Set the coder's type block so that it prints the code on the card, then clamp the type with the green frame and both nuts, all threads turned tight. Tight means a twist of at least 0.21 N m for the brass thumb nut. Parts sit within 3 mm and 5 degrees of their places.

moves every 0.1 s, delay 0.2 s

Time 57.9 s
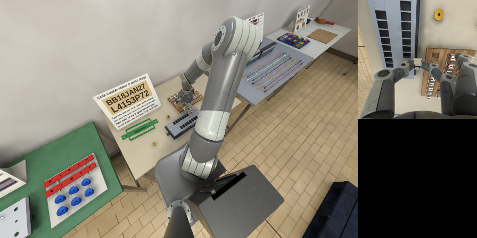C558 R515690397499600501439498579015t500480676i530598675m500518678r470596676e541543341

R503515495e500506508
R501509498e499505506
Re499503503
R500501500
hold
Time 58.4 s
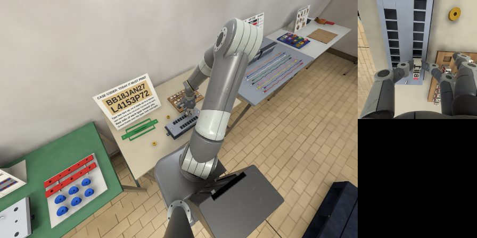C558 R519696391499600501439499579015t500480676i530595676m500518678r470594676e542544342

R500500500
hold
R500501500
R500504500
R500505500
R500505500
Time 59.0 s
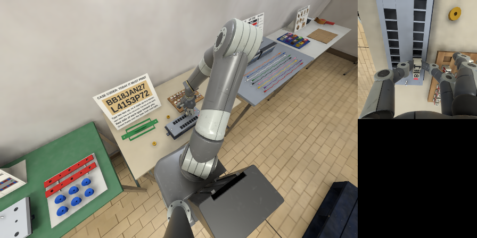C558 R519697392499600501439499579015t500480676i530595676m500518678r470594676e542545342

R500505500
R499505500
R499504500
R500503500
hold
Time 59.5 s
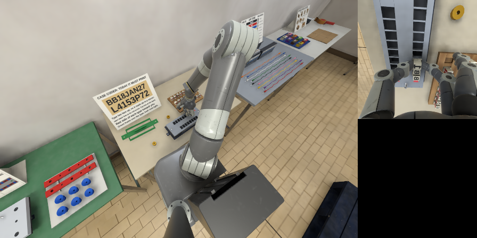C558 R519700391499600500439499579015t500480676i530595676m500518678r470594676e542546344

hold
hold
R500501500t500504498m500492497
Rt500499500m500499500
Rt500498500m500501500
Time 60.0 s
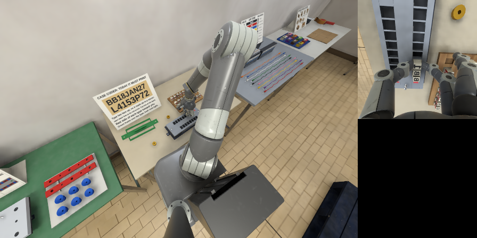C558 R519701391499600501439499579015t500480676i530595676m500518678r470594676e542547345

Rt500498500m500503500
R500497500t500497500m500504500
R500493500t500492500i500508496m500508500r500509496
R499486503t500490500i500517491m500509500r500517491
R498482510i500520487r500517491
R494485524i500519487m500504500r500516489
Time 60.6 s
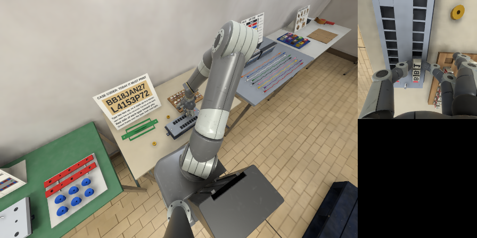C558 R519700391499600501439499579022t500477676i530595676m500522678r470594676e542546344

R490492538r500514489
R488497545i500509493r500511491
R488499545r500508494e498521522
R489500544i500503497e498522522
R490501544e495523522
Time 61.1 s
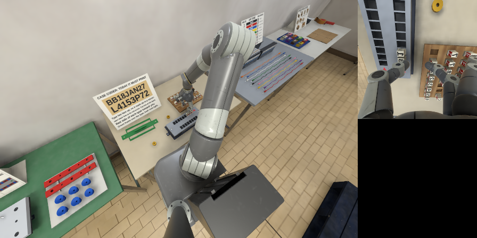C558 R515693407499600500439499579039t500467676i530622660m500530678r470621660e541549347

R489505544e492526523
R489509541i500503497e491528522
R492513532e492525519
R495515521e494520514
R498513510e497512508
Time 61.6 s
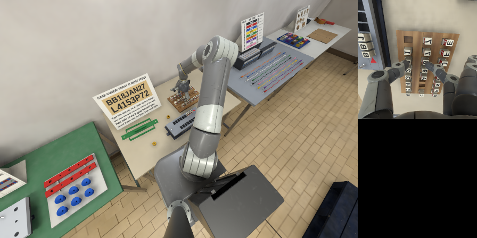C558 R509694429499600500439500579040t500467676i530622660m500530678r470625657e538564360

R500509503e499506504
R500504500e500502501
hold
hold
hold
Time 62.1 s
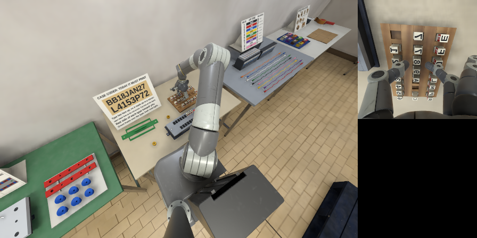C558 R507701437499600500439499579040t500467676i530622659m500530678r470625657e536570365

R500507499t500505500i500503497m500496500
R499513498500499500500t500512500m500488500
R499513499t500512500m500488500
R500509500t500512500i500503497m500488500
R500505499t500504499i500503498m500495498
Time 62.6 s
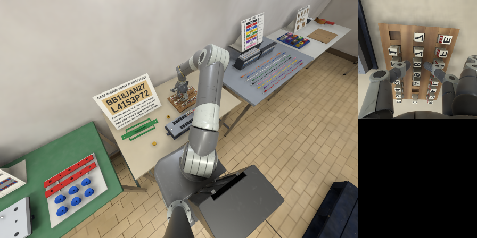C558 R507705436499600500438499578027t500474676i530621660m500524678r470625657e536572365

Rt500506497i500499500m500491496r500496503
Rt500509496i500495504m500485493r500492507
R500499500i500492506m500486495
R500494500i500492506m500486495r500492506
R500487500i500492506r500492506
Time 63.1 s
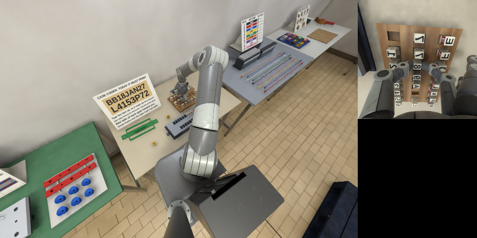C558 R507706436499600500438499578015t500480675i530619662m500518677r470620661e536573366

R500477500i500492505r500492506
R501469497i500492505r500492505
R503467482i500492505r500494504
R505472465i500492505r500497502
R507483454i500492504r500496502e509467472
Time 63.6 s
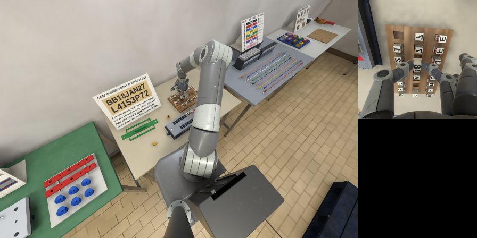C558 R507697436499600501438499578015t500480675i530608670m500518677r470609669e536567362

R507494449r500497501e508471473
R508499448499501500500e505474475
R507500447i500496501r500496502e503476475
R507501446r500494503e502478475
R507503450e500482478
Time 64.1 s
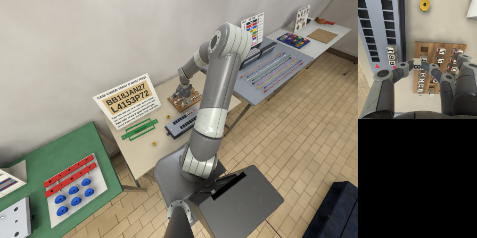C558 R511689411499600501438498579015t500480675i530598675m500518677r470603673e540549347

R506512464e499493491
R504519479r500497501e499503504
R501517491e499506509
R500510497e499505507
R500504499e500503503
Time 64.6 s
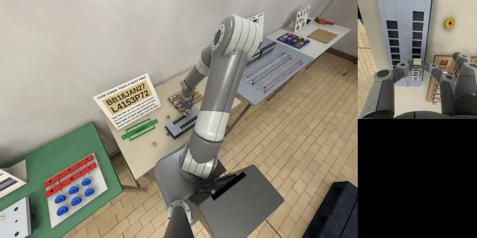C558 R515695388499600501439499579015t500480675i530594676m500518677r470596676e540542340

Re500501501
hold
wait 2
R500502500
R500504500
R500505500
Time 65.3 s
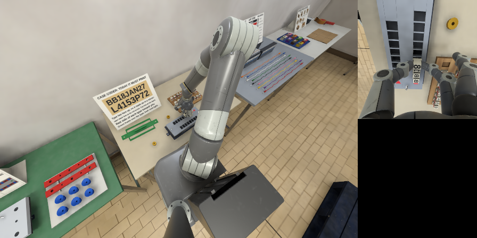C558 R515697388499600501439499579015t500480675i530594676m500518677r470595676e539543342

R499505500
R499505500
R500505501
R500504500
R500503500
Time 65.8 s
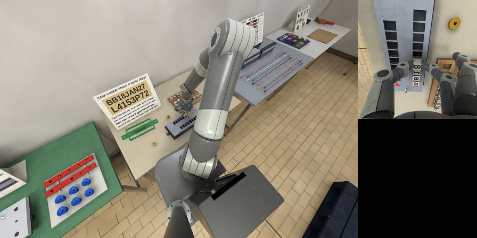C558 R514699388499600500439499579015t500480675i530594676m500518677r470595676e539545344

R500502500
hold
hold
R500501500t500506498m500490497
Rt500502499m500497499
Rt500499500m500501500
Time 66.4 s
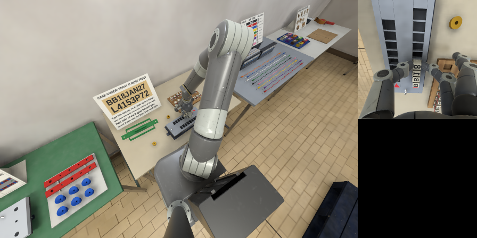C558 R515701388499600500439499579015t500480675i530594676m500518677r470595676e539546345

R500499500t500498500m500502500
R500497499t500497500m500503500
R500493500t500496500m500504500
R499486505t500490500i500513493m500510500r500514492
R497481512i500517491r500517491
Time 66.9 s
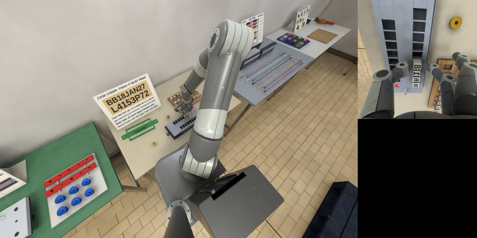C558 R515701388499600501439499579020t500477675i530594676m500520678r470595676e539546344

R493485527i500522488r500517490
R489492542i500515491r500515490
R486497548i500512491r500513490
R487499549i500507494r500510492e498522523
R487500548i500505496e497524523
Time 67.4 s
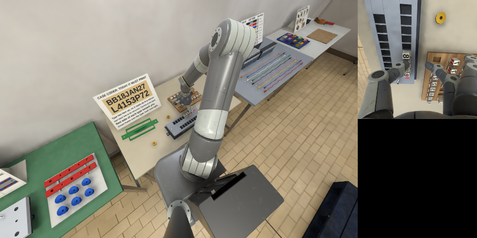C558 R512693397499600501439499579038t500468676i530615665m500530678r470612667e539546345

R488500548i500505496e493525523
R487501548i500503497e491526523
R487501548r500501499e490528523
R487504547e488531523
R488508546i500504497e486534522
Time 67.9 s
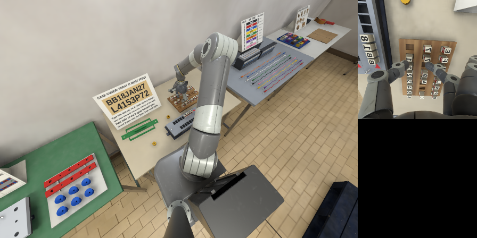C558 R504693427499600500439500579039t500468676i530623659m500530678r470624658e536560358

R491513536e488532519
R493516524i500502498
R497514512
R499509503
R500504500
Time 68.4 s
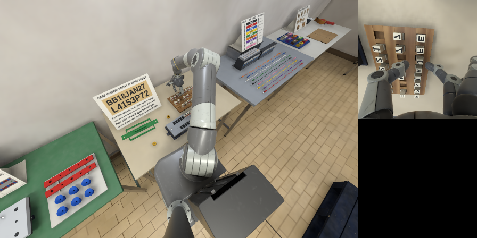C558 R498698447499600499439500579040t500468676i530624657m500530678r470625657e529578369

hold
hold
hold
R501507500t500508500m500492500
R501513501t500511500m500488500
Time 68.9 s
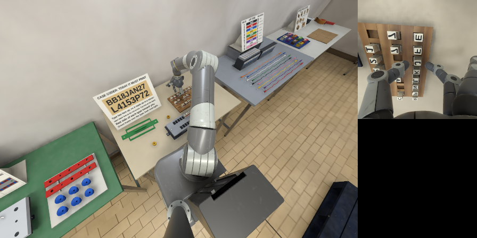C558 R497701449499600500439499579040t500468676i530624657m500530678r470625657e529580370

R500514501t500511500m500488500
R500509501t500508500m500493500
R500505499t500503499i500499501m500495498r500498501
Rt500505498i500494505m500491496r500493506
R500500500t500508497i500493506m500486494r500493506
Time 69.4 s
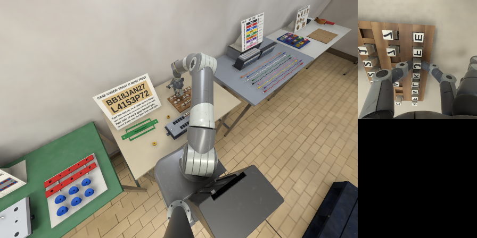C558 R498706449499600500439499579018t500478676i530624657m500519678r470625657e528583372

R500499500i500492506m500487495r500492506
R500494500t500508497i500492506m500488496r500492506
R500488500t500508497i500492506r500492506
R500478500i500492505r500492505
R500471497i500492505r500492505
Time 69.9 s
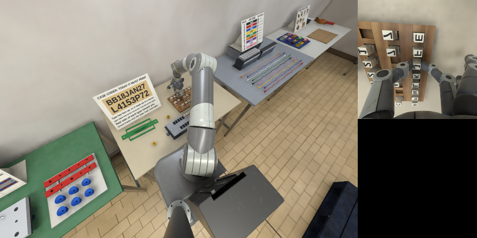C558 R498706449499600501439499579014t500479675i530615664m500516677r470615665e528583371

R502468485i500492505m500489496r500492505
R505471471i500492505r500492505
R508481460i500492505r500492504e513463477
R509492454e514468477
R509498452t500508498r500495502e511471477
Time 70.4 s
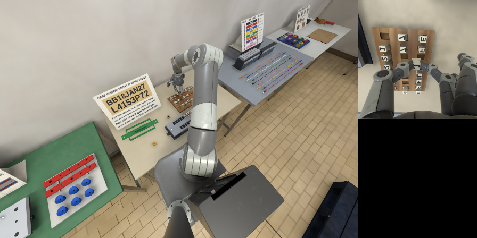C558 R499691443499600501438499579012t500480675i530604672m500515677r470603672e531569365

R509499452e508473477
R508500451e506475477
R509500451e505477477
R509500452e504478477
R508500452e502480477
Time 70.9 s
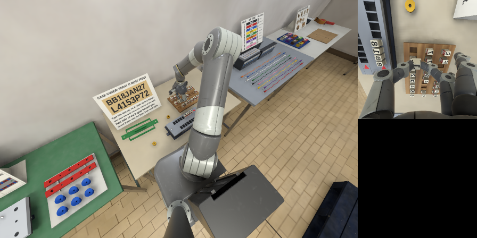C558 R504689416499600501439498579012t500481675i530598676m500516677r470596676e536552351

R509501452e501481477
R508504454e500485481
R506512467e499494493
R503519482e498504506
R501516493e499507509
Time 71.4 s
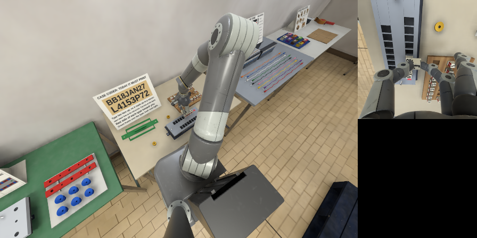C558 R509690390499600501439498579012t500481675i530598676m500516677r470596676e537540338

R501509498
R500504499
hold
R500500501
hold
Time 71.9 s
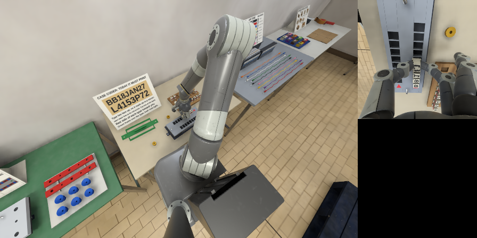C558 R510696384499600501439499579012t500481675i530598676m500516677r470596676e536542341

hold
R499500501
R499501502501501500500
R499502502
R500502500500500500500
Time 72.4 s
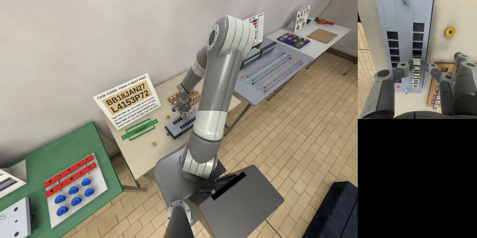C558 R510697385499600501439499579012t500481675i530598676m500516677r470596676e536542341

R500503500
R500505500
R500505500
R500505500
R500505500
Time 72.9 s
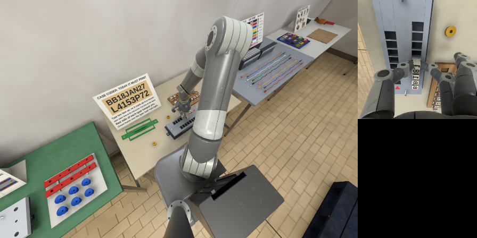C558 R510699385499600501439499579012t500481675i530598676m500516677r470596676e536543342

R500504500
hold
hold
hold
R499501500t500504498m500494498
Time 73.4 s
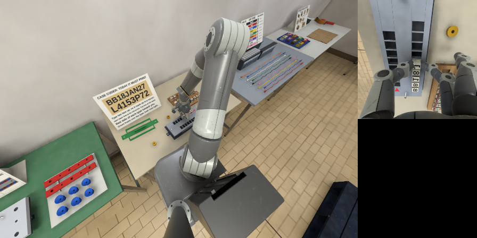C558 R510701385499600501439499579013t500480675i530598676m500516677r470596676e535545344

Rt500501500m500499500
Rt500499500m500501500
R500499501t500498500m500502500
R500497501t500497499m500503499
R500493501t500493500i500508496m500508500r500508496
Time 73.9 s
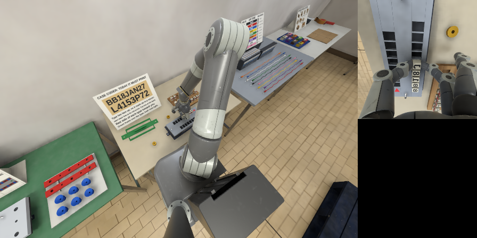C558 R510701385499600501439499579017t500478676i530598676m500518678r470596676e535545344

R501486504t500488500i500515491m500511500r500518490
R503481512t500492500i500518488r500520488
R505486527i500512491r500518488
R508493542t500499500i500510492r500512491
R509498549i500509493r500508493
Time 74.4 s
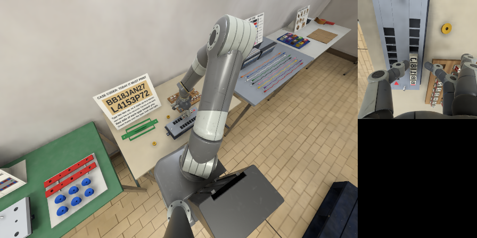C558 R511694390499600501439498579038t500468676i530613666m500529678r470613666e537542341

R510500549i500507494
R509500548
R509500549i500502498r500502499e507524521
R509500549e506526521
R510501549
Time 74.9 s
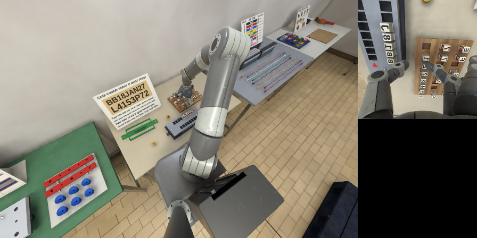C558 R515693413499600500439499579040t500467676i530623658m500530678r470623658e541552350

R509504548
R508507546
R506513536501499499500
R504517524
R502514512501500500500
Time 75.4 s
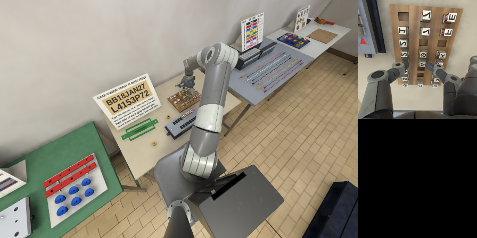C558 R520695442499600500439499579040t500467676i530624657m500530678r470625657e542569362

R501509504
hold
R500501499
hold
hold
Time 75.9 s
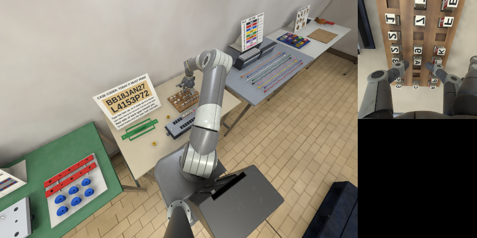C558 R521701447499600500439499579040t500467676i530624657m500530678r470625657e541577367

R500507500t500508500m500492500
R500513501t500512500m500489500
R499513501t500512500m500489500
R499509500t500505500m500497500
R500505499t500503499i500498501m500495499r500499501
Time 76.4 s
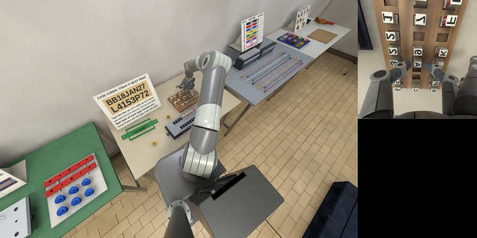C558 R521705447499600500439499579025t500475676i530624657m500523678r470625657e541579368

Rt500506498i500493506m500490497r500495504
Rt500509497i500492506m500485495r500492506
R500499500i500492506r500493506
R500494500t500509497i500492506m500487495r500492506
R500488500i500492505r500492506
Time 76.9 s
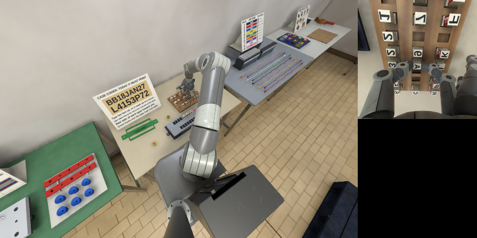C558 R521707447499600501439499579015t500479675i530618662m500518677r470618662e541580369

R500478500i500492505r500492506
R499470497i500492505r500492505
R496467484i500493504r500492505e504472485
R493471470i500493504r500495503
R491482459i500493504r500495503
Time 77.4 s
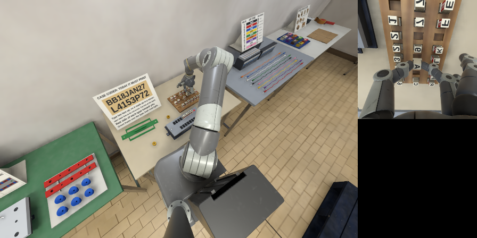C558 R520696446499600501439499579015t500480675i530606670m500518677r470607670e541574366

R489493453
R488499451i500494503
R488499451
R488499451
R488500451
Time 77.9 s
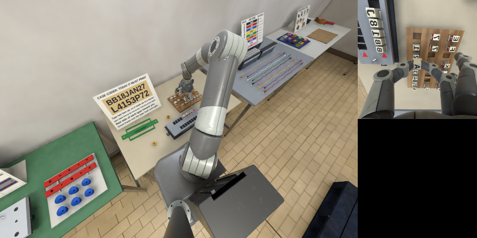C558 R515689422499600502439498579015t500480675i530597675m500518677r470601674e542555353

R488500451
R489500451
R489501451e494484481
R489504454
R492512467
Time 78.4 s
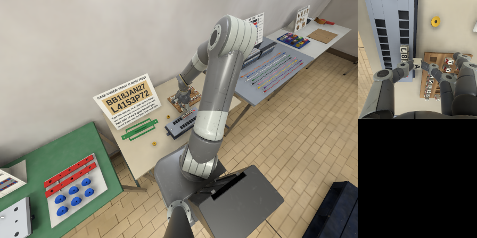C558 R509689394499600502439498579015t500480675i530595676m500518677r470601674e537542341

R495519481
R497517492
R500509498
R501503499
R500501500
